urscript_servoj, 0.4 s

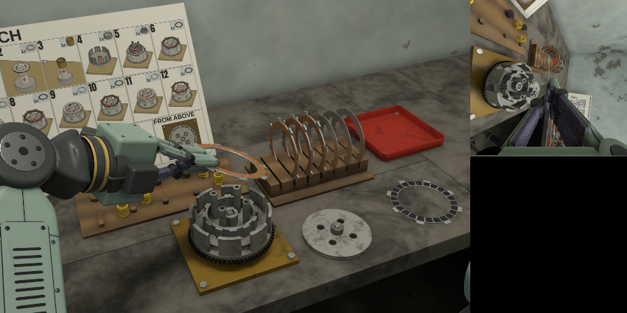R joints -82 71 61 107 47 83 -39, 648 68 168, 16 -90 -42, 5 -41 91, 1. Torso joints 566. Base. Camera 167 286 538, 71 -41 -57, -51 -86 -3
servoj([-1.4376, 1.2404, 1.0632, 1.8628, 0.8180, 1.4532, -0.6785])
rq_move(252)
set_torso([0.566])
set_base([0.000, 0.000, 0.0000])

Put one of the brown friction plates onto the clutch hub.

servoj([-1.5335, 1.1008, 1.0977, 1.8927, 0.7960, 1.4610, -0.6396])
rq_move(255)
